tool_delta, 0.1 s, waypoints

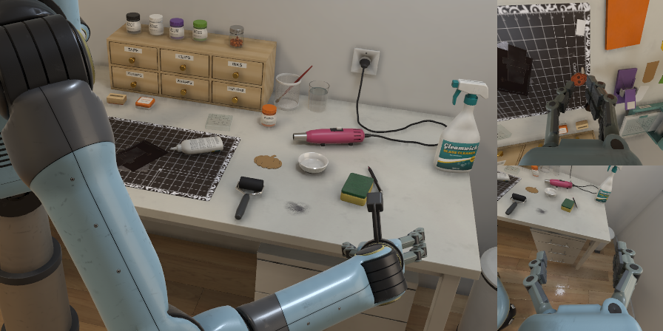R 268 679 803, 28 46 84, 94 -29 -15, 104. L -447 780 1451, -14 99 4, -93 -14 33, 22. Camera 906, 2 55 84, 100 -4 0

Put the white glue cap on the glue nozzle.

R500500500 L494509512503503478500
